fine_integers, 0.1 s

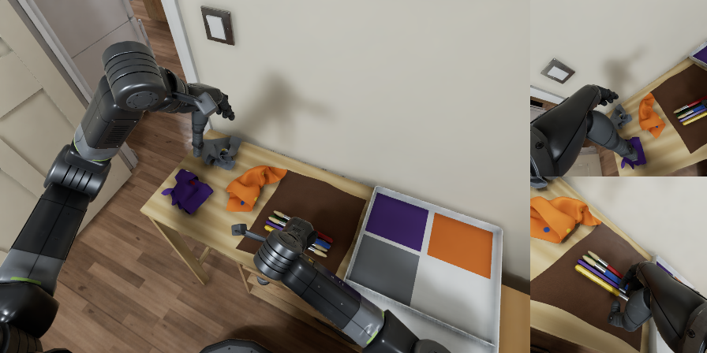R 460 -14 894, 0 0 -100, 100 -1 0, 15, tips 18 26 107, 17 67 108, 6 43 74, -10 40 66, -22 39 59. L 498 191 1184, 0 0 -100, -100 0 0, 96, tips 15 12 123, 21 -106 124, 4 -106 125, -13 -107 122, -28 -104 102. Base. Camera 182 -123 1613, 50 31 -81, 47 -88 -5
46002,-1357,89420,22326,22047,16,1470,1756,2569,10699,1725,6733,10806,595,4344,7383,-988,3993,6598,-2171,3940,5941,49806,19081,118413,22195,-22204,-45,9600,1504,1197,12309,2111,-10565,12424,399,-10619,12530,-1256,-10690,12154,-2816,-10436,10223,0,0,0

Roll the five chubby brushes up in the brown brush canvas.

43695,-822,89619,22227,22162,1,1511,1753,2494,10682,1724,6719,10799,585,4378,7369,-991,3985,6597,-2155,3941,5948,49823,19071,118421,22205,-22212,-63,9600,1504,1197,12309,2111,-10565,12424,399,-10619,12530,-1256,-10691,12154,-2816,-10436,10223,-3,9,0
